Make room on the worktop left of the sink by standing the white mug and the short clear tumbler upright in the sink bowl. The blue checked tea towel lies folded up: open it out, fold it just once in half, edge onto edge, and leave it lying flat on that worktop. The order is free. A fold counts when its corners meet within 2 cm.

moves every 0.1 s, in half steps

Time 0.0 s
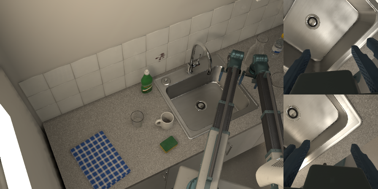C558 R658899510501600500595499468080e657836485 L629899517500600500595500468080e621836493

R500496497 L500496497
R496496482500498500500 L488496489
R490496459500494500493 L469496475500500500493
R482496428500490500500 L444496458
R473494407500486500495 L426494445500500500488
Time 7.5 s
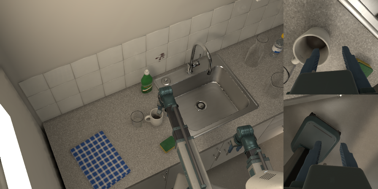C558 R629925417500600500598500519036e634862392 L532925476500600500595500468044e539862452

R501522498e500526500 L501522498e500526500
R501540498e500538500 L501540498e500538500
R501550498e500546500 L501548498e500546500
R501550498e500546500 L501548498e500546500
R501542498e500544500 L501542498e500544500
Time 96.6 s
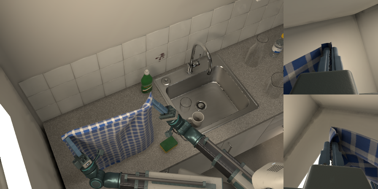C558 R511796424437423515425564517002e568844397 L423796381455424546554436446003e477844350

hold
hold
hold
hold
hold
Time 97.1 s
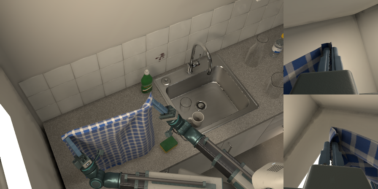C558 R511796424437423515425564517002e568844397 L423796381455424546554436446003e477844350

hold
hold
hold
hold
hold
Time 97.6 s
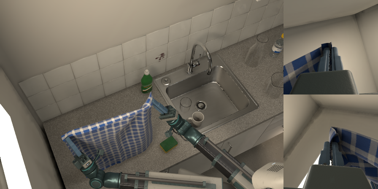C558 R511796424437423515425564517002e568844397 L423796381455424546554436446003e477844350

hold
hold
hold
hold
hold
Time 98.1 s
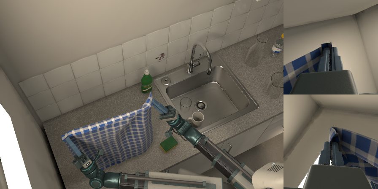C558 R511796424437423515425564517002e568844397 L423796381455424546554436446003e477844350

hold
hold
hold
hold
hold
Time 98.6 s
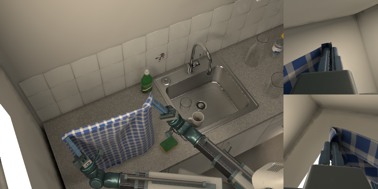C558 R511796424437423515425564517002e568844397 L423796381455424546554436446003e477844350

hold
hold
hold
hold
hold
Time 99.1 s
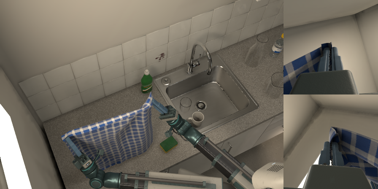C558 R511796424437423515425564517002e568844397 L423796381455424546554436446003e477844350

hold
hold
hold
hold
hold
hold
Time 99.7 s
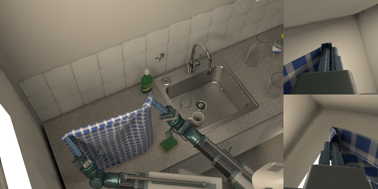C558 R511796424437423515425564517002e568844397 L423796381455424546554436446003e477844350

hold
hold
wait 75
R501510506499502492500 L499508504495500494500
R499522512497504483500 L497520510489500487500
R498538516494506474500 L494536518481500482500
